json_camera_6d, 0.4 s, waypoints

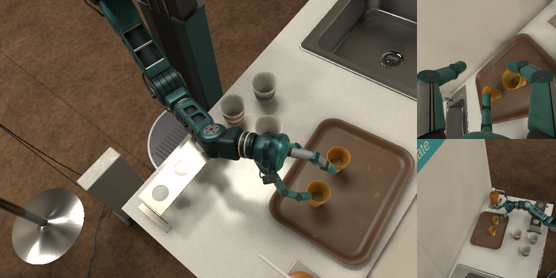R 242 80 767, 89 43 14, -29 32 90, 84, tips 0 -50 153, 44 25 152, -44 25 153. Camera 1830, -17 -48 -86
{"arm": {"position": [0.242, 0.080, 0.767], "rotation": [-0.342, 0.844, -0.413, -0.291, 0.323, 0.901], "gripper": 0.084, "thumb": [0.000, -0.050, 0.153], "index": [0.044, 0.025, 0.152], "middle": [-0.044, 0.025, 0.153]}}

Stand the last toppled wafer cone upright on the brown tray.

{"arm": {"position": [0.233, 0.068, 0.749], "rotation": [-0.341, 0.845, -0.413, -0.290, 0.323, 0.901], "gripper": 0.085, "thumb": [0.000, -0.050, 0.153], "index": [0.044, 0.026, 0.152], "middle": [-0.044, 0.025, 0.153]}}
